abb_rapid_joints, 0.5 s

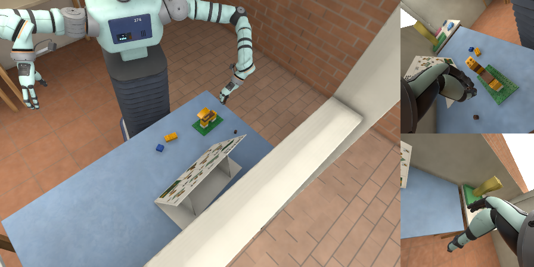R joints 97 100 -66 113 -126 101 -154, 449 -379 485, 0 0 -100, 94 -34 0, 81, tips 13 -10 103, 18 89 104, 3 89 105. L joints 34 82 -45 97 133 -62 -45, 432 356 172, 0 1 -100, -37 93 1, 7, tips 13 -29 104, 18 -47 105, 3 -51 106. Torso joints 299. Camera 1169 -124 1156, -50 24 -83, 36 93 6
T_ROB_R: MoveAbsJ [97.2,99.9,-66.1,112.9,-126.4,101.2,-154.5], vmax, fine, tool0;
T_ROB_R: g_MoveTo 80.6;
T_ROB_R: Set_thumb [12.7,-10.3,103.3];
T_ROB_R: Set_index [17.8,89.0,104.3];
T_ROB_R: Set_middle [3.4,89.5,105.3];
T_ROB_L: MoveAbsJ [34.5,82.3,-44.5,96.8,132.7,-61.7,-44.6], vmax, fine, tool0;
T_ROB_L: g_MoveTo 6.8;
T_ROB_L: Set_thumb [13.0,-29.4,104.3];
T_ROB_L: Set_index [18.2,-46.7,104.9];
T_ROB_L: Set_middle [3.0,-50.9,105.5];
Set_torso [298.8];

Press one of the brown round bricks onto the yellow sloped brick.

T_ROB_R: MoveAbsJ [96.8,99.9,-66.3,113.1,-126.4,100.7,-154.0], vmax, fine, tool0;
T_ROB_R: Set_thumb [12.6,-10.2,103.3];
T_ROB_L: MoveAbsJ [41.6,78.8,-50.4,108.7,116.5,-54.4,-24.1], vmax, fine, tool0;
T_ROB_L: g_MoveTo 0.0;
T_ROB_L: Set_thumb [13.1,-38.5,101.3];
T_ROB_L: Set_index [17.4,-43.1,103.4];
T_ROB_L: Set_middle [3.5,-45.5,103.3];
Set_torso [301.4];
